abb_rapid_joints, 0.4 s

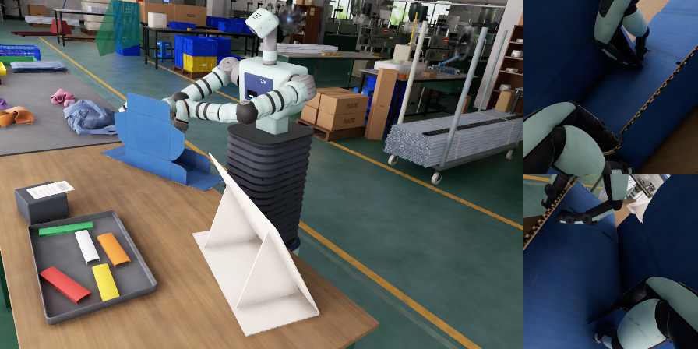R joints 61 22 -16 46 94 -92 -41, 627 -152 819, 3 0 -100, 23 97 1, 0, tips 13 32 103, 18 41 104, 5 42 104. L joints 83 14 -76 73 84 -101 123, 510 -69 840, -24 -5 -97, -94 -23 25, 6, tips 13 -23 105, 18 -41 104, 3 -42 104. Torso joints 230. Base. Camera 1388 1231 1462, -68 -61 -40, -70 71 10
T_ROB_R: MoveAbsJ [60.8,22.3,-16.1,45.6,93.7,-91.7,-40.8], vmax, fine, tool0;
T_ROB_R: g_MoveTo 0.0;
T_ROB_R: Set_thumb [13.3,32.3,103.5];
T_ROB_R: Set_index [17.6,41.0,103.9];
T_ROB_R: Set_middle [4.5,41.7,104.3];
T_ROB_L: MoveAbsJ [83.5,13.7,-76.1,73.5,84.3,-100.8,123.4], vmax, fine, tool0;
T_ROB_L: g_MoveTo 6.4;
T_ROB_L: Set_thumb [12.8,-22.8,104.7];
T_ROB_L: Set_index [17.5,-41.4,103.5];
T_ROB_L: Set_middle [3.2,-42.2,103.9];
Set_torso [229.8];
Set_base [0.0,0.0,0.0];

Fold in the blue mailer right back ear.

T_ROB_R: MoveAbsJ [60.9,21.9,-16.1,44.0,93.3,-91.1,-42.0], vmax, fine, tool0;
T_ROB_R: Set_thumb [18.2,67.3,81.5];
T_ROB_R: Set_index [15.3,20.0,90.8];
T_ROB_R: Set_middle [3.9,30.6,98.1];
T_ROB_L: MoveAbsJ [83.8,14.0,-76.6,73.4,81.2,-99.6,122.1], vmax, fine, tool0;
T_ROB_L: g_MoveTo 37.2;
T_ROB_L: Set_thumb [12.8,-9.2,103.7];
T_ROB_L: Set_index [17.4,-63.8,105.3];
T_ROB_L: Set_middle [3.2,-62.3,105.3];
Set_base [-0.1,0.1,0.0];
